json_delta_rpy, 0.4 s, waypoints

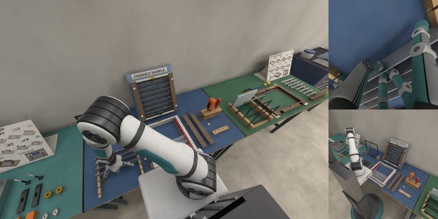R 351 347 44, 7 0 -100, 100 -2 7, 0, tips 0 -7 146, 95 -31 143, 5 6 148, -6 7 148, -92 -30 143. Base. Camera 13 159 922, 59 -26 -76, -40 -92 0

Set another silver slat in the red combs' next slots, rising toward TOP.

{"arm": {"position": {"x": 0.2, "y": -2.1, "z": 32.4}, "rotation": {"roll": -0.1, "pitch": 0.0, "yaw": 0.0}, "grip": 0.06, "thumb": {"thumb_x": 0.0, "thumb_y": 19.4, "thumb_z": -13.4}, "index": {"index_x": 4.6, "index_y": -1.4, "index_z": -3.6}, "middle": {"middle_x": -14.0, "middle_y": -20.0, "middle_z": -16.0}, "ring": {"ring_x": 12.0, "ring_y": -13.0, "ring_z": -11.0}, "little": {"little_x": 3.0, "little_y": 1.0, "little_z": 2.0}}}
